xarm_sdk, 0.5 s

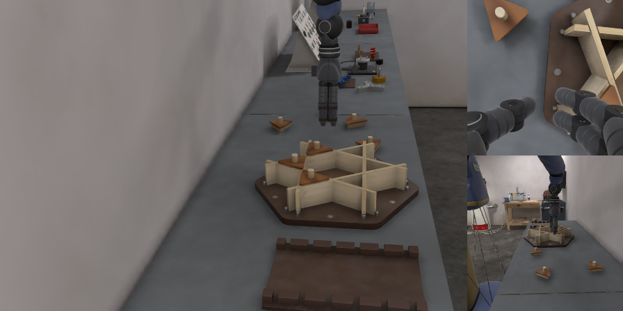R 631 -304 127, 2 9 -100, 18 98 10, 21, tips 0 -23 177, 15 22 178, -15 21 178. Camera 831 1173 669, 6 -91 -40, -100 -3 -7
arm.set_servo_cartesian([631.2, -304.2, 127.2, 174.5, 0.2, 169.6])
arm.set_gripper_position(119)
arm.move_thumb(0.0, -22.6, 176.7)
arm.move_index(15.2, 21.5, 178.3)
arm.move_middle(-15.2, 21.1, 178.1)

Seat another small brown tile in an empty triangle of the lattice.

arm.set_servo_cartesian([572.5, -431.5, 125.8, 174.9, 0.2, 169.1])
arm.set_gripper_position(120)
arm.move_thumb(0.0, -23.3, 176.5)
arm.move_index(15.2, 21.4, 178.2)
arm.move_middle(-15.2, 21.0, 178.1)
